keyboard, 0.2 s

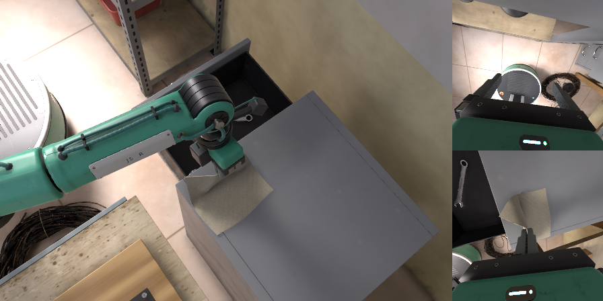R 35 779 248, 16 96 -21, 59 -27 -76, 2. L -406 649 859, 0 100 0, 60 0 -80, 110. Camera 1035, 5 94 35, 100 -6 0

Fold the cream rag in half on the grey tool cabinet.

R> d12 f3 s15 i5 j4 x2
